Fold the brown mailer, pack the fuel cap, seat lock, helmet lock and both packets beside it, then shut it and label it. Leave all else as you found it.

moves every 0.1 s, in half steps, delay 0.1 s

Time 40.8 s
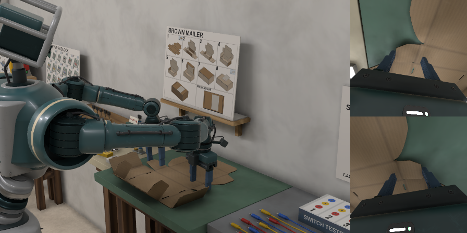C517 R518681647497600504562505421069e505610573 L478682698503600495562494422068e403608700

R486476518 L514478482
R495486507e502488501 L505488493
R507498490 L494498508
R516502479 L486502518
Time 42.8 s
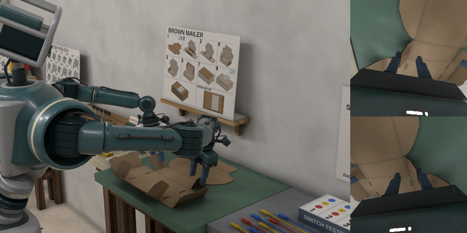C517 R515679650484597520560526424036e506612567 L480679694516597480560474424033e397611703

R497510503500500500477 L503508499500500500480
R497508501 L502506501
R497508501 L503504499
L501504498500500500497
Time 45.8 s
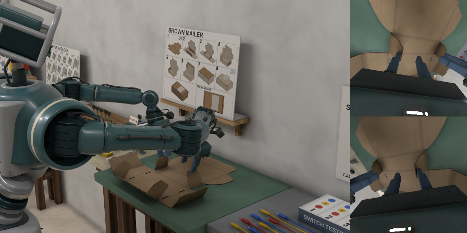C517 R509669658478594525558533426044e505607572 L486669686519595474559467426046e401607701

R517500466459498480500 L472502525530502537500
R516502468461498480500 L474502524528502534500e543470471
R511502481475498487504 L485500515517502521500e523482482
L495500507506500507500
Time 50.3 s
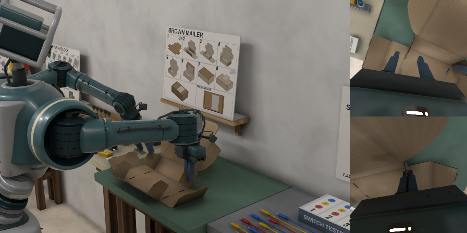C517 R507679647497600498562500422002e505606574 L468665684526593527580494441053e391595706

R493502495519500478500 L474500480480440500516
R493504495519500478500 L474500480479440502500
R493506495519500478500 L473500482479438502516
R493506495517500477500 L473500482480438500500
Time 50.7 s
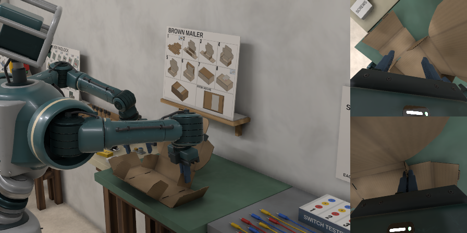C517 R506679646514598512562500422002e507605567 L462664679514597521598489484078e392597706

R493504495517500477500e505492483 L477498479480440500516e497504501
R495504496519500478500 L477496479482440501500e495500502
R495506496519500478500 L476494481482438501516e486506507
R495506496517500477500 L476496481480438500500e484510506
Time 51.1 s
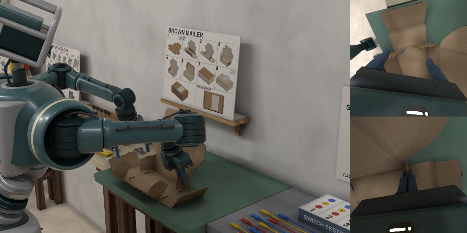C517 R505680645531592524562500422002e508604563 L457664675506599512594490532102e390599707

R495504496516500479500 L478504481480444500500e481510509
R499504497510500487500 L491522491490466498500
L505538502500488496500
L511540509
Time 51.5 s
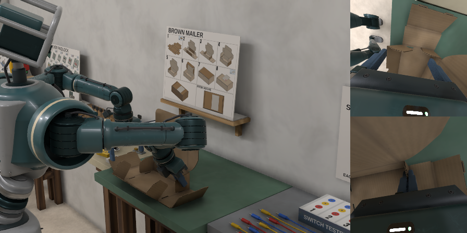C517 R504681644541585533562500422002e508606562 L454667672505600504579494562110e387602708

L512526512
L510510511
L511500509499500502495
L514498508
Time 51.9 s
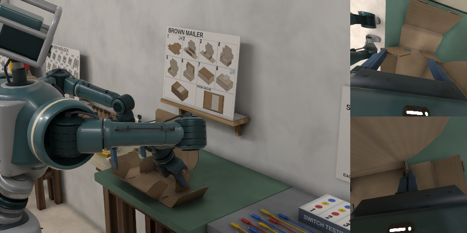C517 R504681644541585533562500422002e508606562 L456671674505600504578493562110e388604708

L514498508499500502494
L511500509
L513502510500500500486
L513504510
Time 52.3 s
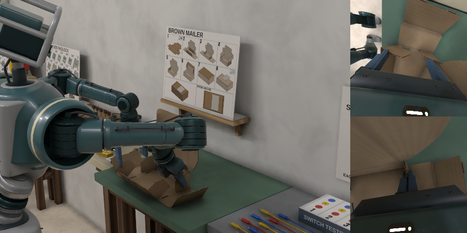C517 R504681644541585532562500422002e508606562 L459670676503600503578496562095e391604707

L512508512501500498485
L510512511
L509514509501500498492
L506516507500500500500
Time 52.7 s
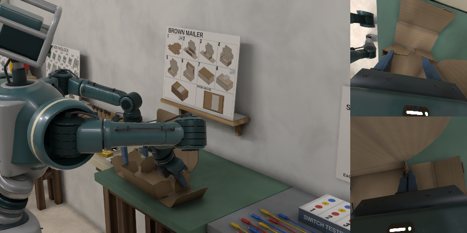C517 R504681644541585532562500422002e508606562 L461671678503600503578496562072e392604706

L504518506499500502497
L503522503498500505500
L502524501496502505500
hold
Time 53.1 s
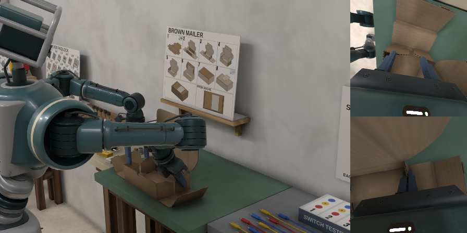C517 R504681644541585532562500422002e508606562 L463672679500600500578499562066e393605705

L496520498500500500500
hold
hold
R499498502503500499514
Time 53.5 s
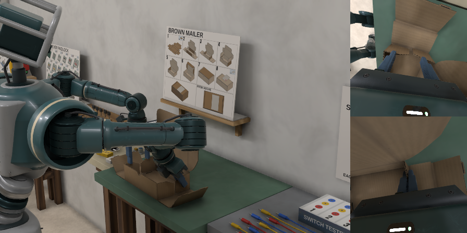C517 R504681644541585532562500422002e508606562 L463672679500600499579501562065e394605705

hold
R500500500500500500500
hold
R493484495 L499520502502502501490
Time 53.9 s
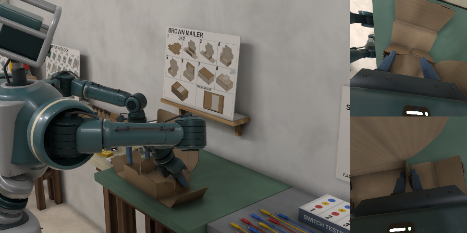C517 R504681644541585533562500422016e508606562 L463672679500600500579500562066e394605705

R479452482497504503500 L504522506502506501500
R483438464499506506496 L505522509500506500500
R506450446502504510500 L505520509
R534470432506502516496e508478398 Le500508500
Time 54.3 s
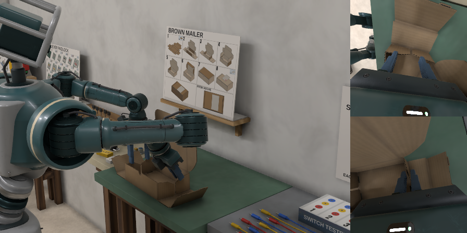C517 R501671638540586532560502420012e509602558 L464673679499600499580501559057e394606705

R555490424510500517500e500488377 L502518505503502499500
R565502422511500516493e490500369 L502518505503502499509
R566506420511500516500e478502377 L502516505e500502500
R558520434511500516500e475508404
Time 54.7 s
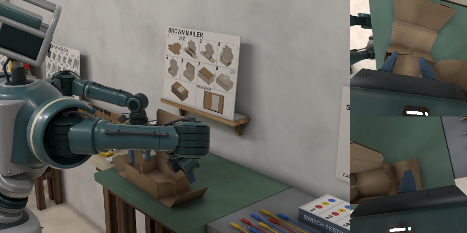C517 R514668619528588539559516421000e508599526 L464672680500600500581500559065e395605705

R546542459511500514500e481516439
R532562481509500510500e492522479
R519570497506500507500e500526504
R504558515e506522520
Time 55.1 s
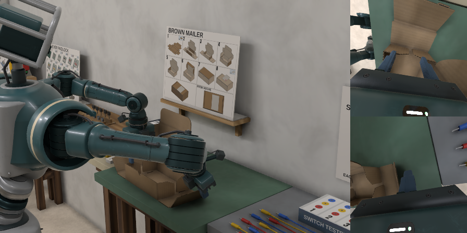C517 R521678613521587545557526422000e505602518 L464672680501600501581499559065e394605705

R488536527502500501500e509518530
R480518535e510510533
R478508536498500499500
R478504534
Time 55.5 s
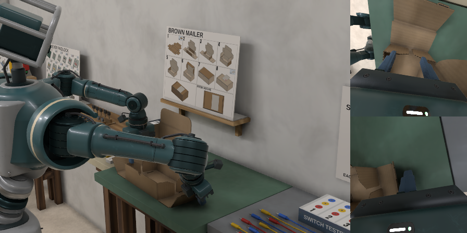C517 R517685620521586546557527423000e507606526 L464672680501600501581499559065e394605705

R480502530498500499500
R484500526
R489500519
R493496512
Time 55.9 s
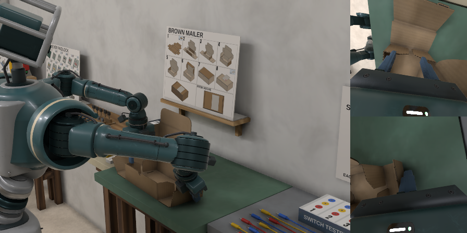C517 R514685625521587545557526422000e509608531 L464672680501600501581499559065e394605705

R497488507
R496478509
R495472511
R492468514500500500514
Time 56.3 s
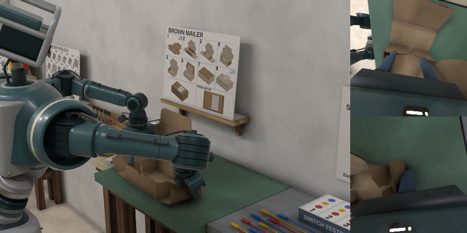C517 R513680626522587545557526422000e509606532 L464672680501600501581499559065e394605705

R491466516500500500508
R491468516503500497522
R488470517509502495500
R484474521514504493525e501496498
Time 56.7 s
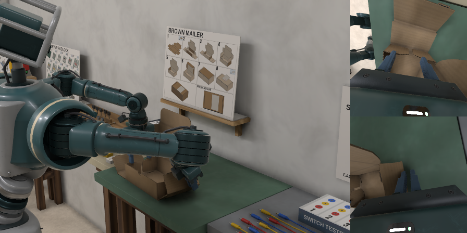C517 R511674628524586546557526422016e509604532 L464672680501600501581499559065e395605705

R480480526520506489500
R475484533526506490510
R470488539529506493500
R469492541523504497497
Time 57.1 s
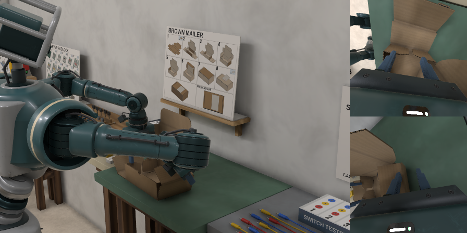C517 R506669635533573560555536425039e509608533 L464672680501600501581499559065e394605705

R471498540513502501500
R478506536498500499506
R482512531484500491500e505494568
R486518527477500483500
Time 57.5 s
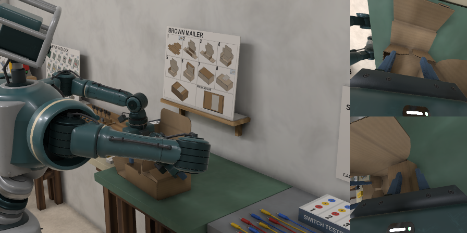C517 R500669642536572560556535425042e509611543 L464672680501600501581499559065e394605705

R492526518473500482500
R497532507473500482490
R503538499475500482500
R506540496478500486491
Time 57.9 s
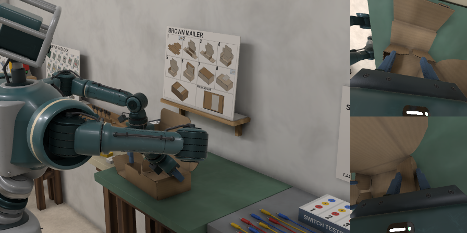C517 R499675644547576546559512420033e509611557 L464672680501600501581499559065e395605705

R503542497481500487500e492508538
R503534499486500492500
R503518499
R503506497497500501489
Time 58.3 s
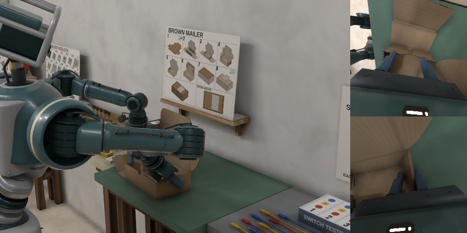C517 R499680644552576539560500420030e508612562 L464672680501600501581499559065e394604705

R507504494
R509504495500500500490
R510504491500500500490
R510504493498500499490
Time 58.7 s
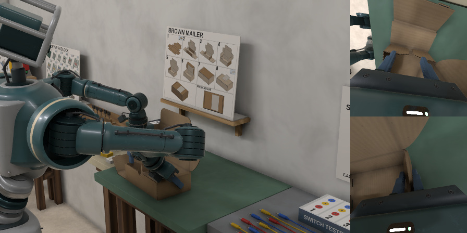C517 R500681643552576539560501420019e508612561 L464672680501600501581499559065e394604705

hold
hold
R506502496499500502492
R506502496499500502493
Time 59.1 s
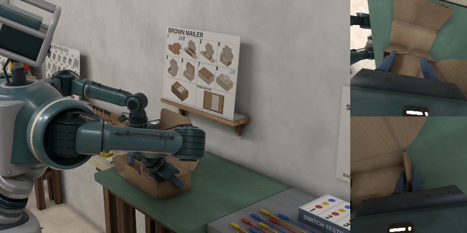C517 R500681642552576539560500420013e508613561 L464672680501600501581499559065e394605705

R505502498498500499494
R505502498498502499494
R504502500498500499494
hold
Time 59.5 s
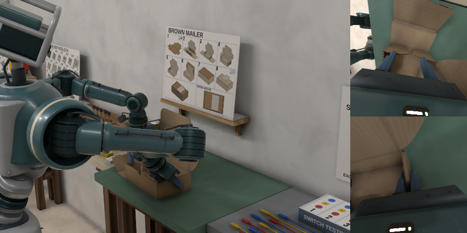C517 R501681642552576538559500419010e508613560 L464672680501600501581499559065e395604705

hold
hold
hold
hold
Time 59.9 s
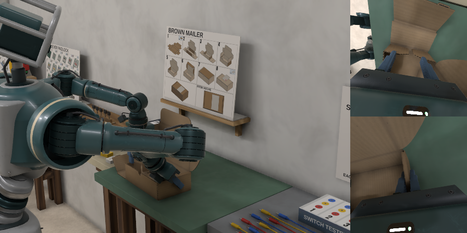C517 R501681642552576538559500419009e508613561 L464672680501600501581499559065e395605705

R502506501
R503512499
R503518499
R503522499499498502504
